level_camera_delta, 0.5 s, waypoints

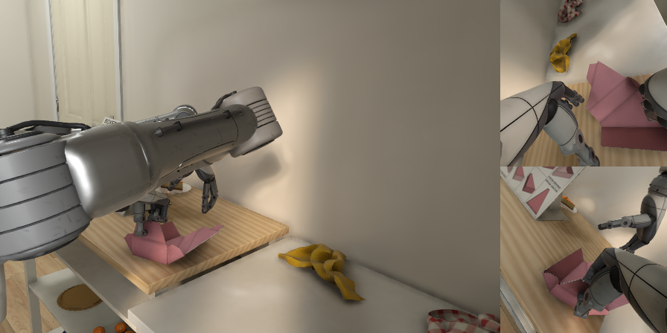R -239 454 940, 0 100 0, 41 0 91, 0, tips 17 32 122, 22 45 118, 7 48 68, -11 46 60. L -159 400 1067, -39 92 8, -90 -40 19, 104, tips 9 10 133, 25 -112 135, 7 -113 135, -12 -113 131. Base. Camera 527, 2 27 96, 100 -6 0

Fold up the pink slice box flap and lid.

R500503500500500500500t502524491i504485488m500499500r500499501 L514507492501497504499t500500500i500499499m500499500r500500500 B500500499
